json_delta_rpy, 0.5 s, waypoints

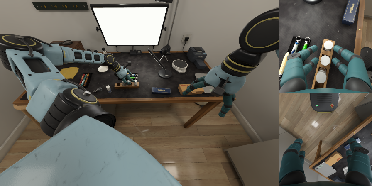R 411 16 276, 0 0 -100, 0 100 0, 112, tips 19 -66 131, 19 66 131, -19 66 131, -19 -66 131. L 428 451 76, 47 -30 -83, -53 -85 0, 39, tips 19 28 131, 19 -28 131, -19 -26 130, -19 26 130. Camera 107 54 558, 45 43 -79, 69 -72 0

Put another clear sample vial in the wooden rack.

{"right": {"position": {"x": 0.1, "y": 0.1, "z": 0.0}, "rotation": {"roll": 0.1, "pitch": -0.1, "yaw": 0.0}}, "left": {"position": {"x": -3.2, "y": 1.1, "z": 24.9}, "thumb": {"thumb_x": 0.0, "thumb_y": 0.1, "thumb_z": 0.0}, "index": {"index_x": 0.0, "index_y": -0.1, "index_z": -0.1}, "middle": {"middle_x": 0.0, "middle_y": -1.1, "middle_z": 0.2}, "ring": {"ring_x": 0.0, "ring_y": 1.2, "ring_z": 0.4}}}
